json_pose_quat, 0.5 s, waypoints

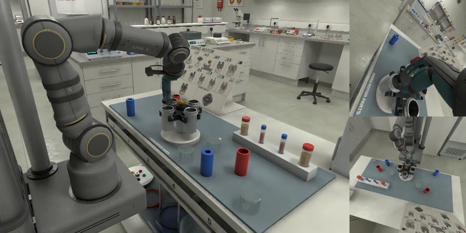R 351 64 172, 0 0 -100, 43 90 0, 29, tips 13 18 104, 18 61 105, 3 60 105. Base. Camera -66 -589 462, 51 75 -42, 83 -56 1
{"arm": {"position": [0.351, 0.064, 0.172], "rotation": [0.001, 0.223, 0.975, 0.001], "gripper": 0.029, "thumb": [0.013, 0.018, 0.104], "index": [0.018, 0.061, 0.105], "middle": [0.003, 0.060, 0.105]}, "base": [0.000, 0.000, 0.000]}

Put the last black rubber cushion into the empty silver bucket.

{"arm": {"position": [0.349, 0.063, 0.159], "rotation": [-0.001, 0.218, 0.976, -0.002], "gripper": 0.014, "thumb": [0.013, 0.026, 0.103], "index": [0.017, 0.056, 0.104], "middle": [0.003, 0.057, 0.104]}}
